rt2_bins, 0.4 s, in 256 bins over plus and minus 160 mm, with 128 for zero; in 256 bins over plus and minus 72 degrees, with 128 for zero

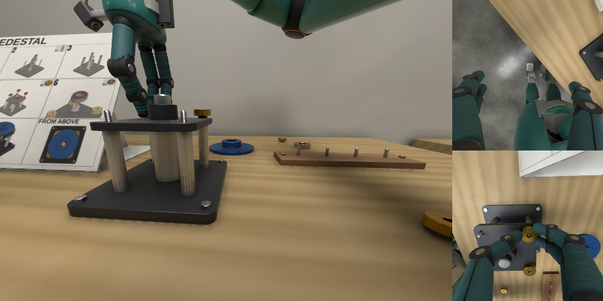R 425 -124 108, 0 0 -100, 73 -69 0, 15, tips 0 -16 145, 12 16 146, -12 16 146. L 330 150 179, 0 0 -100, 0 -100 0, 126, tips 0 75 145, 12 -74 147, -12 -74 147. Base. Camera 170 -60 101, 74 -62 -26, -65 -76 0

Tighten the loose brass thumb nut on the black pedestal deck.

0 129 129 128 128 128 37 255 128 128 128 128 128 128 128 128 128 128 128 128 128 128 128 0 128 128 128 128 128 128 128 128 128 128 128 128
